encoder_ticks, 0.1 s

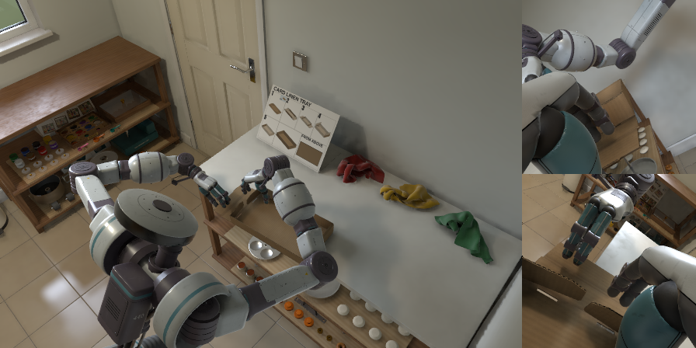R joints 103 14 -62 92 84 -81 -27, 688 178 875, 0 -3 -100, -12 99 -3, 93, tips 21 2 153, 30 117 155, 6 114 154. L joints 66 81 -48 107 155 -57 -95, 574 309 815, 6 -58 -81, -10 80 -59, 56, tips 21 -20 153, 30 -96 155, 6 -96 154. Torso joints 307. Base. Camera -144 -809 2293, 47 53 -71, 71 -70 -6
3218,2211,1344,3095,3007,1132,1740,93,21,2,153,30,117,155,6,114,154,2798,2969,1501,3269,3816,1403,970,56,21,-20,153,30,-96,155,6,-96,154,307,0,0,2048

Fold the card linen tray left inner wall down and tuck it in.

3199,2215,1335,3094,2995,1149,1728,112,21,-9,153,30,126,154,6,125,154,2798,2969,1502,3269,3817,1403,970,56,21,-20,153,30,-96,155,6,-97,154,306,0,0,2048
